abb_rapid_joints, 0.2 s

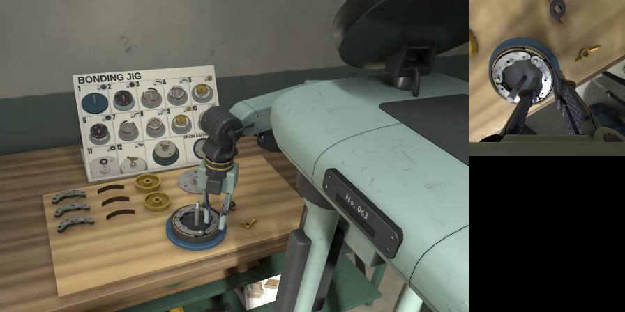R joints 44 107 -74 144 -67 86 135, 458 143 66, 0 -1 -100, -57 -83 1, 25. Torso joints 614. Base. Camera -271 462 726, 77 -37 -52, -39 -92 8
MoveAbsJ [44.3,106.9,-73.9,143.7,-67.2,86.0,135.3], vmax, fine, tool0;
g_MoveTo 25.5;
Set_torso [613.7];
Set_base [0.0,0.0,0.0];

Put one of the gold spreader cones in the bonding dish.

MoveAbsJ [44.6,107.4,-72.2,143.1,-65.5,86.8,134.9], vmax, fine, tool0;
Set_base [-0.1,0.1,0.0];
